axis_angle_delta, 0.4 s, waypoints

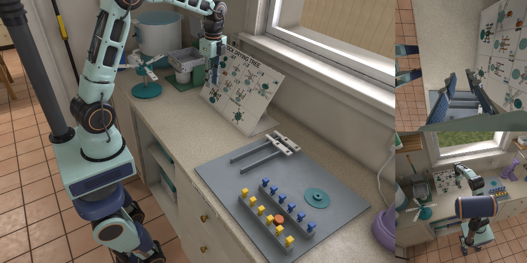R 524 85 235, 0 1 -100, 95 30 0, 30. Base. Camera -46 -767 793, 39 67 -63, 86 -51 0

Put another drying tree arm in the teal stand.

position: 6.5 -12.6 -2.9; rotation: -0.02 0.01 -1.00 16.6
base: 0.0 0.0 0.0
